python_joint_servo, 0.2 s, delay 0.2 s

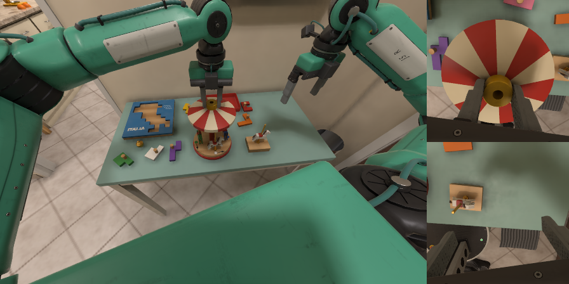R joints 67 83 -38 125 -74 115 -136, 385 -431 239, 0 0 -100, 0 -100 0, 110. L joints 103 -3 -82 87 102 -97 72, 468 -160 224, -1 0 -100, -34 -94 0, 34. Torso joints 514. Camera 123 -30 516, 55 -22 -81, -37 -93 0
right.servo_j([1.178, 1.457, -0.665, 2.185, -1.295, 2.012, -2.372])
right.gripper.move(0.110)
left.servo_j([1.790, -0.051, -1.440, 1.527, 1.788, -1.694, 1.256])
left.gripper.move(0.034)
torso.move(0.514)

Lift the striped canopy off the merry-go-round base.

left.servo_j([1.802, -0.053, -1.428, 1.518, 1.798, -1.708, 1.254])
left.gripper.move(0.024)
